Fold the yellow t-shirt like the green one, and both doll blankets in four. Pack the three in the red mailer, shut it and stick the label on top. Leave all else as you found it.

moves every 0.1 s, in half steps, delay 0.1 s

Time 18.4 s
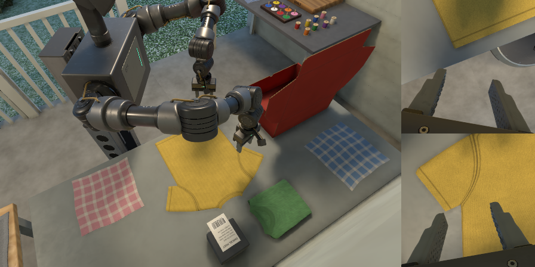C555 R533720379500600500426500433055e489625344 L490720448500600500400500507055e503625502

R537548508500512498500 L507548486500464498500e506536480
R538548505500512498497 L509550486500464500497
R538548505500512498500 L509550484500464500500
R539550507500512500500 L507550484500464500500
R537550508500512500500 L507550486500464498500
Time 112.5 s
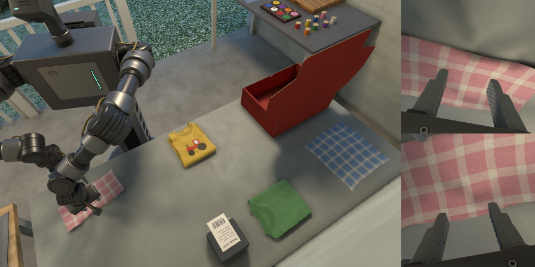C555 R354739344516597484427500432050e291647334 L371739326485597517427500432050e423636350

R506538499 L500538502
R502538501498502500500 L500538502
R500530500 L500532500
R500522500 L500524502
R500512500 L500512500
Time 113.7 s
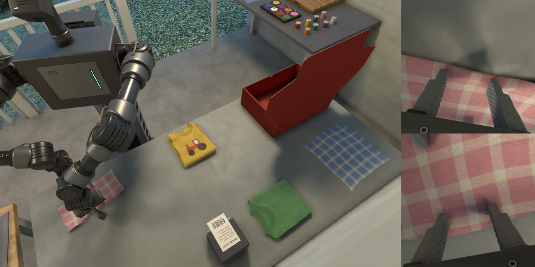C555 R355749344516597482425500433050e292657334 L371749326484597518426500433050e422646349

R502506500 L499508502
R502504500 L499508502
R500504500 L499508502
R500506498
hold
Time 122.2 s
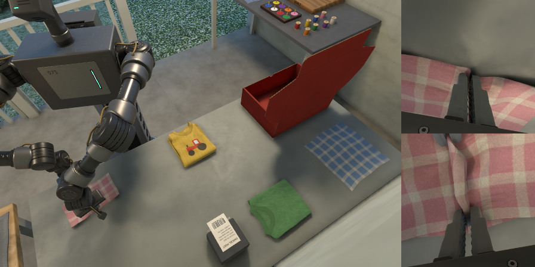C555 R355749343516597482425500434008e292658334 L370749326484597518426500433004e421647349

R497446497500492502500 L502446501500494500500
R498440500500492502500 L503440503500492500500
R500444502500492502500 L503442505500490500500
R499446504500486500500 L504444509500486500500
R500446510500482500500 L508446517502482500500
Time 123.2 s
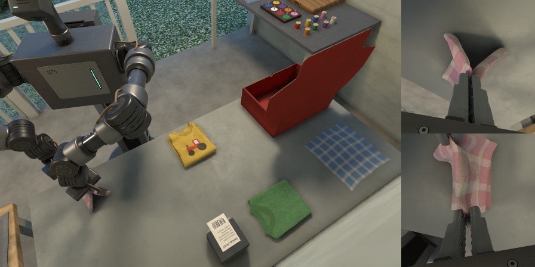C555 R355723348520597486444500417008e289636335 L374723335480597513445500417003e438629351

R502480528502476500500 L515480546500478500500
R505488530500476500500 L515488548500476500500
R507492531500474500500 L516494550502474500500
R510496533500474502500 L514496550502474500500
R510496533500474502500 L514496552500474500500
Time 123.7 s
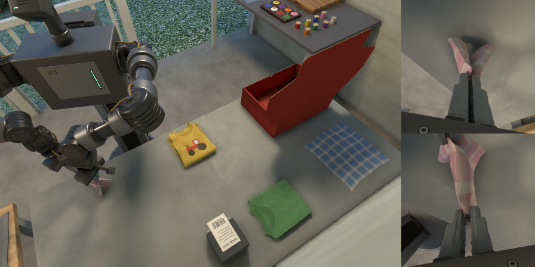C555 R356719356522597491463500407008e289633335 L378719347478597509463500407003e448626354

R510498535500472500500 L515496554500474500500
R511498537500472500500 L516498558500472500500e524494507
R511498540500474500500 L516498560502474500500
R511498539500476500500 L516498560502474500500
R510500533500480500500 L512500551502478500500
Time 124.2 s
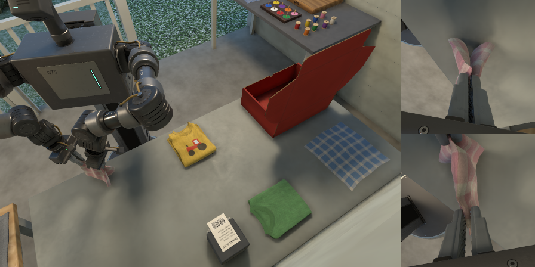C555 R359718365523597496485500401008e294633335 L381718361476597504485500401003e454625355

R508500525502484500500 L509500539500484500500
R503500514502490500500 L505500521500492500500
hold
R500500500
hold
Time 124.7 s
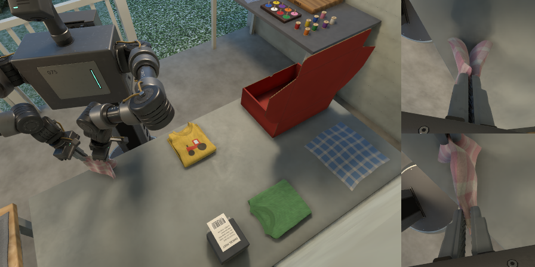C555 R360718369524597500495501400008e297633335 L383718368475597501495500400003e455625356

hold
hold
hold
hold
hold
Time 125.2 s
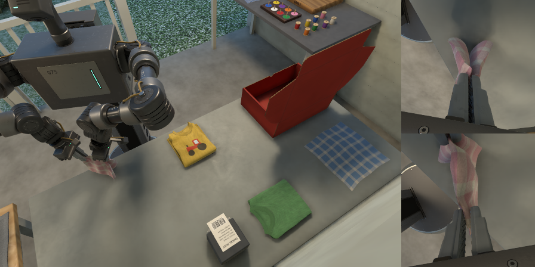C555 R360718369524597500495501400008e297633335 L383718368476597501495500400003e455625356

B500500507
B500500519
R502500501498500500500 B500500534
L504500501 B500500548
B500500559
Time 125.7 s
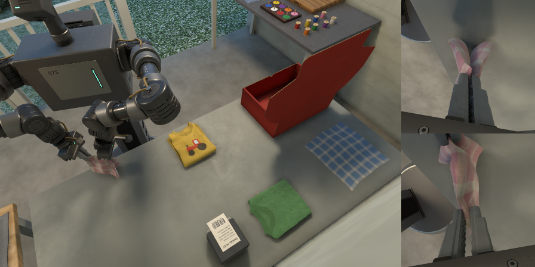C555 R366718369524597501502500400008e304633332 L389718369476597500502500400003e460625361

L504500501500498500500 B500500567
B500500573
B500500575
B500500577
B500500574
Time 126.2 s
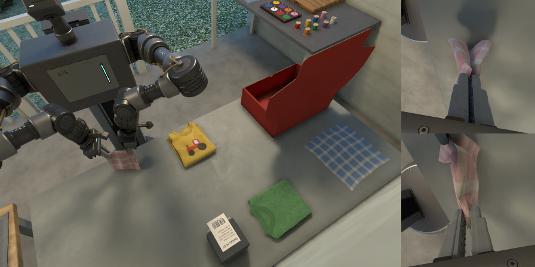C555 R387718373523597506527500404008e336633322 L410718379477597494528500404003e480625388

B500500567
B500500558
B500500549
B500500535
L498500499 B500500521
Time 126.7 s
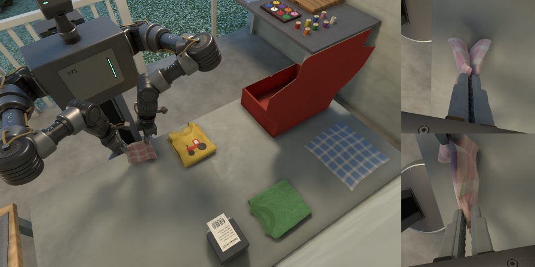C555 R404718381521597511547500412008e367633319 L425718392478597488548500412003e492625417

hold
R497500497
L498500499
hold
hold
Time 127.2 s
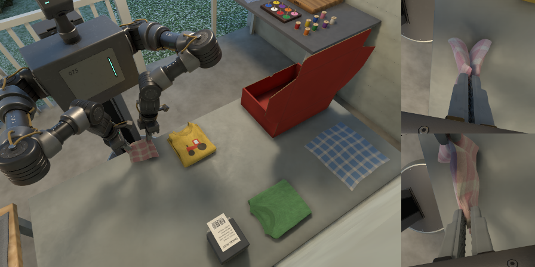C555 R406718381520597512549500413008e372633319 L426718393479597488550500413003e493625422

hold
hold
hold
hold
R505502495507500503500 L505502495507500503500
R511504487514500507500 L509504488514500507500
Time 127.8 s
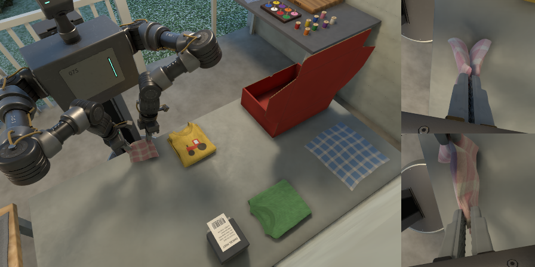C555 R406718382520597512549500413008e372633319 L426718393479597488550500413003e493625422

R517508477524500513500 L515508478522500513500
R520510471528500516500 L520510471526500516500
R523512466528500514500 L523512466526500516500
R523514466525500511500 L522514464524500515500
R522518462521500510500 L522516464519500512500
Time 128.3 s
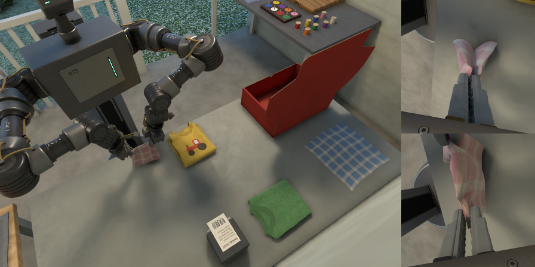C555 R410720376510595529548521415008e361640313 L430720388469595505548521415003e494630422

R520520462516500509500 L520520462516498509500
R520524462512500507500 L520524462514498507500
R519526465512500507500 L520528464512500506500
R519530467510500506500 L519530467510500506500
R519534469507500504500 L519534469507500504500
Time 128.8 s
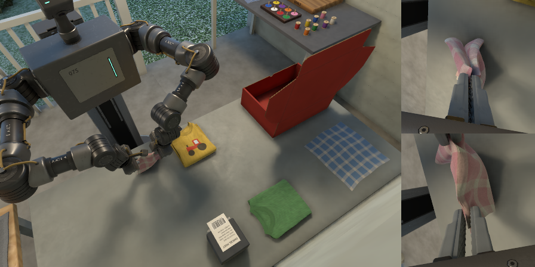C555 R415726367503590543546537419008e359647312 L435726378461590519546537419003e490635416

R518538471505500503500 L517536469505500503500
R518538471505500503500 L518540471505500503500
R516538470505500503500 L517538469505500503500
R517538469 L517540469504500501500
R517536467502502501500 L517536467504500501500
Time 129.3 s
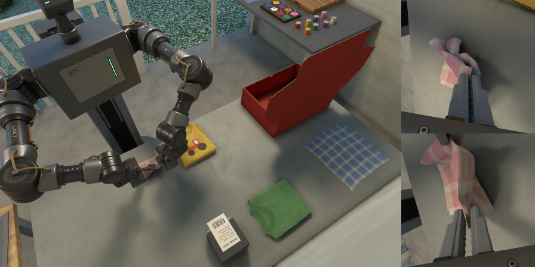C555 R420735359500587549545543422008e362652313 L440735371458587524545543422003e483643409

R517536469502502501500 L517536469
R517536467502500501500 L519536469502500501500
R519536469502500501500 L517536469
R516528474 L514530474502500501500
R512522481 L512522481
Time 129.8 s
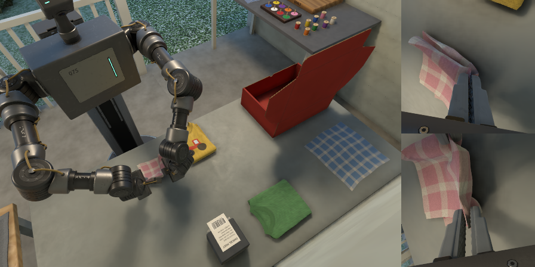C555 R424744351499586551544546423008e368657317 L444744363457586527544546423003e473650401

R506510488500500500500 L506512488
hold
hold
hold
hold
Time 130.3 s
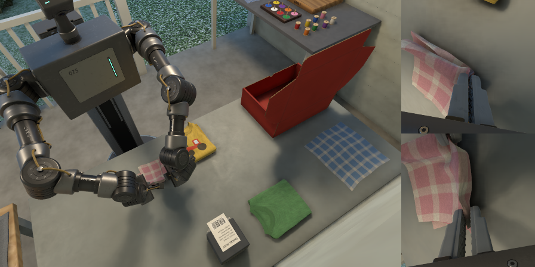C555 R426747348499586552544547423008e370658318 L446747360456586527544547423003e468653399

R500500500495500497506e497490495 L502498500497500497514
R501498498491500496514 L502498500492500494513
R503496495486500491507 L503496497486500491500
R504496493481500488515 L504496493479500490509
R506496490478500487500 L507496488477500489500
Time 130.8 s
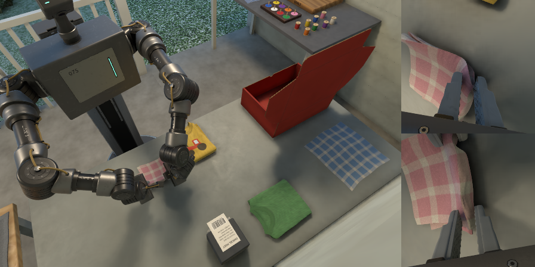C555 R426746348501588547545541421022e369656317 L446747360459588523545541421017e472652401

R507498488478500487521 L507496486478500487519e534478523
R507500486479500488500 L507498488478500487500e528480524
R507502486477500489500 L507500486476500487500e529484520
R512500481474500486500 L510502481474498486500
R512506481472500484500 L512506481472498486500
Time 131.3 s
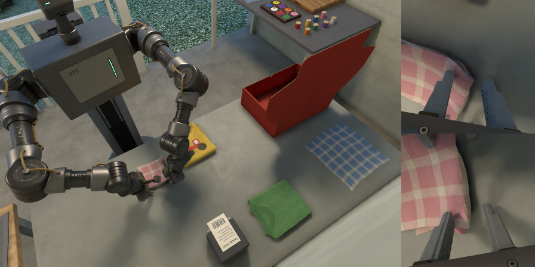C555 R428746345511595529548521415036e365654315 L448746356469595505548520415036e481647407

R510502481476500487500 L510502483476500487500
R506498488486500491500 L507496488486500491500
R503492493493500496500 L503492493493500496500
R501488498 L501488496
R502480500 L500480498
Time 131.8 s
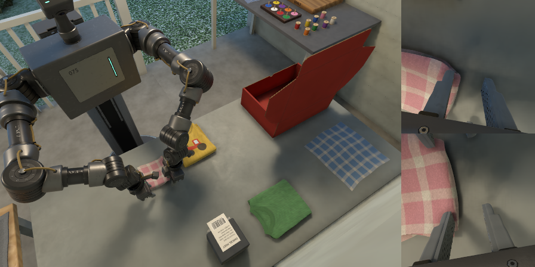C555 R430746341520597514550502413036e363652314 L450746353478597489550502413036e485646410

R500476500 L502474500
R500470500 L502468500
R500464500 L500464500
R500456500 L500458500
R500456500 L500456500
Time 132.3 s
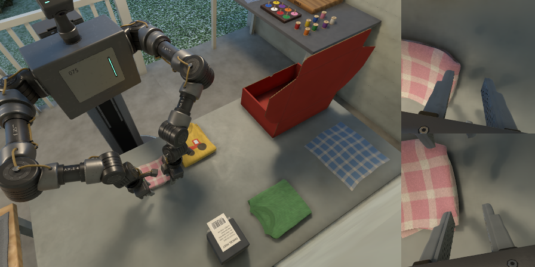C555 R430740341520597513549502413036e363648313 L450739352478597489550501413036e486641411

R500460500 L500460500
R500470500 L500470500
R500482500 L498482500
hold
hold
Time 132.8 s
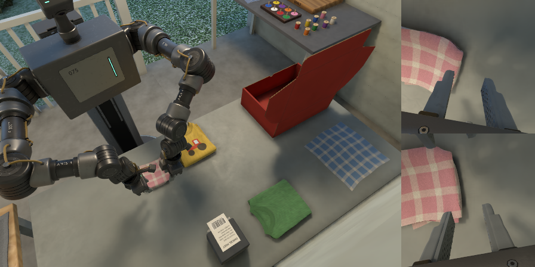C555 R430731341520597513550502413036e362643313 L450731352478597489550501413036e486636412

R500500500
hold
R500498500 L502496510502500500504
R502494501e505488503 L504488526501500498500e509480512
R505490503500500500503 L507476550503498495500
R507486504498500500500 L510466571504496493500
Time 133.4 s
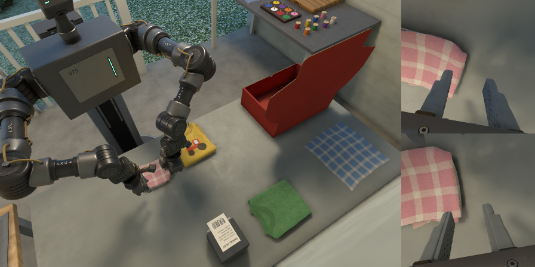C555 R430730341520597513550502413036e362642313 L450729355479597490550502413040e487634413

R509484504499500502503 L512460586506496490500
R509482504 L511460592506498490500
R509482504498500500500 L512460594508498490505
R509484502498500500500 L513458591508496490500e519452545
R509482502498500500505 L511458590506496488507e515448546
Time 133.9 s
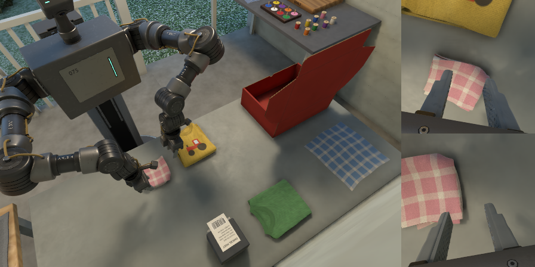C555 R433726342519597512550501413041e364639314 L454720377488599494553501415045e495624425

R509482502 L513458591506496488500e513450546
R509482504498500500500 L512458594508496490500e511452547
R509484504499500502500 L513458591508496490500e509454547
R509486502499500502503 L511464582506498492503e506460544
R506488501 L509470566506498492500
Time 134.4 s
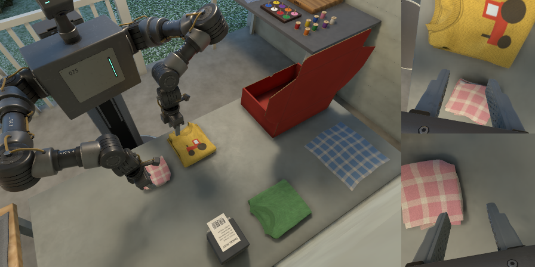C555 R435722343518598511550501413050e367636316 L457709400497600498556500417050e498612437

R504492501 L506482542
L503492520
hold
R500500500 L500500500
hold
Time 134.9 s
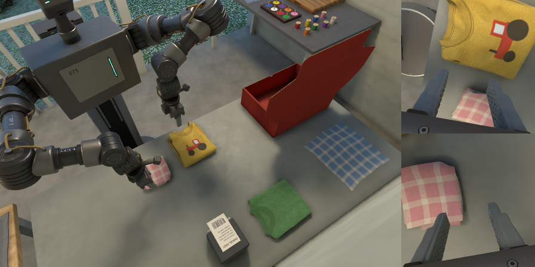C555 R436721343518598511550500413049e368634317 L458706407500600500556500417050e499607442

hold
R498500499 B500500501
R498500499 B500500502
R498500499 L500500502 B500500503
R498500499 L501500504500498500500 B500500504
R495498497 L501500506 B500500506
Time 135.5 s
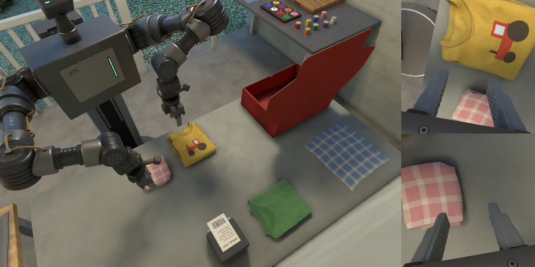C555 R436721343518598511550500413049e368634317 L458706408500600500557500418050e499607443

R493498497500502500500 L503498505 B500500507
R493500496 B500500508
R490500494500504500500 L501500504 B500500509
R488500491 L501500504500498500500 B500500510
R486500491498504500500 L501500504 B500500511
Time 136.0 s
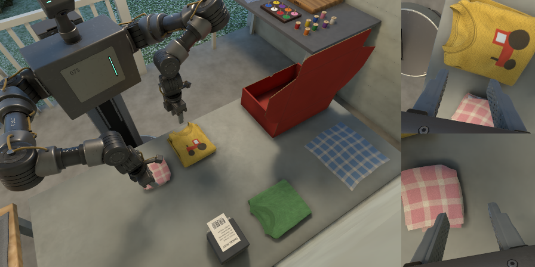C555 R437721344518598511551500414049e370634316 L460706411500600500560500420050e500607447

R483500490498504500500 L501500504 B500500512
R483500490500504500500 L501500506 B500500513
R480500486500506500500 L501500506500498500500 B500500515
R478500487500506500500 L501500504 B500500516
R476500485500506500500 L501500504 B500500516
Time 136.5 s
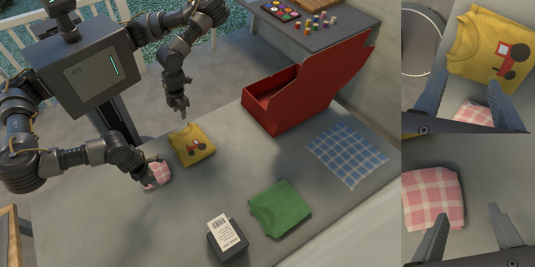C555 R438721344518598510552500414049e372634314 L462706417500600500565500424050e501607455

R476498483500506500500 B500500517
R473500482500506500500 L500500502 B500500518
R473500482500506500500 L501500504 B500500519
R471500480500508500500 L501500504500498500500 B500500520
R471500480500508500500 L501500504 B500500521
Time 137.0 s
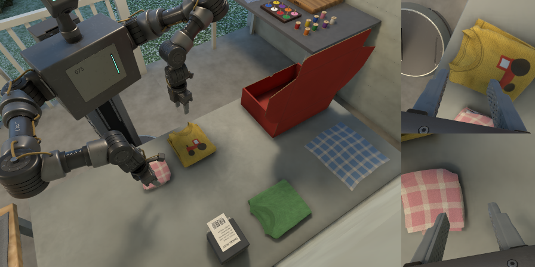C555 R439721345518598511553500415049e375635311 L464706425500600500570500428050e500607464

R468500479500508500500e468494485 L501500504 B500500522
R468500479500508500500 B500500522
R466498477500510500500 L500498502 B500500522
R464500476500510500500 L500498502 B500500523
R463500474500508502500 B500500524
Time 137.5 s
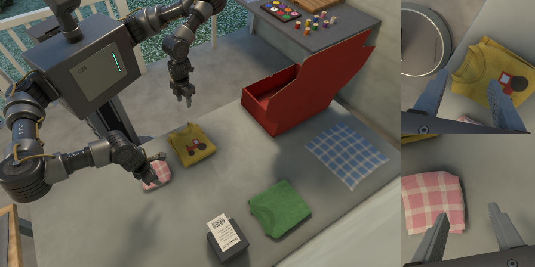C555 R440721346518598511553500415049e378634308 L467706434500600500576500435050e499607476

R463500474500508502500 L500500502500498500500 B500500524
R463500474500510500500 L500500502 B500500525
R461500474500510500500 L501500504 B500500525
R461500474500510500500 B500500525
R461498472500510500500 B500500525
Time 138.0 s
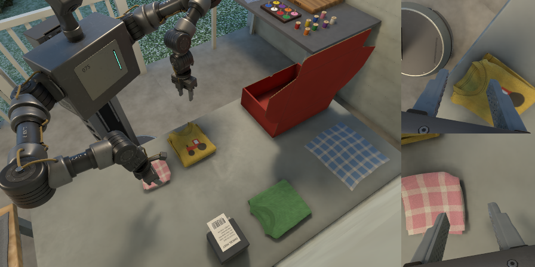C555 R440721346517598511554500416049e381635305 L468706444500600500582500443050e497607489

R459498473500512500500 B500500526
R459500473500510500500e455496482 B500500526
R461500472500510500500 B500500526
R460500470500510500500 B500500526
R458500471500512502500 B500500526
